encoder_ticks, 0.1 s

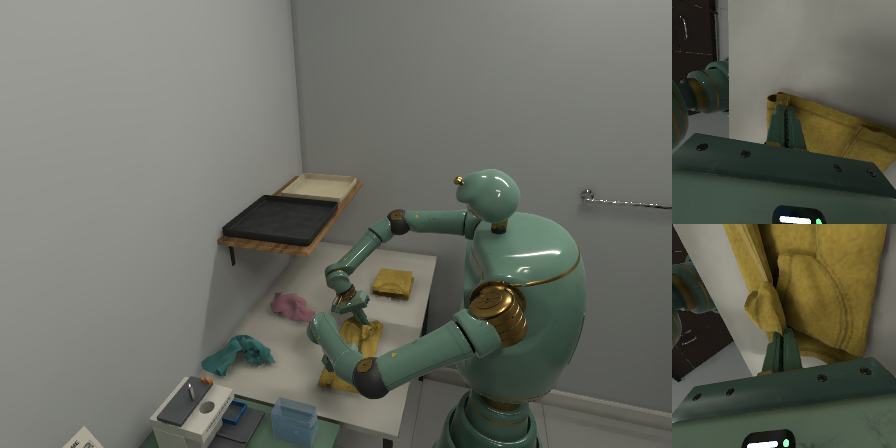R joints 95 9 -125 63 -81 93 -76, 464 -95 43, -48 0 -88, 88 0 -48, 3. L joints 69 27 -81 77 133 -125 4, 423 155 29, -52 0 -86, 86 0 -52, 2. Torso joints 307. Base. Camera 170 1057 1010, 29 -85 -43, -95 -30 -3
3135,2150,629,2761,1128,3107,1183,3,2836,2350,1130,2924,3563,627,2094,2,307,0,0,2048

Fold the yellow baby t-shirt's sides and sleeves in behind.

3112,2125,621,2694,1137,3142,1130,0,2838,2333,1124,2883,3583,613,2083,4,307,0,0,2048
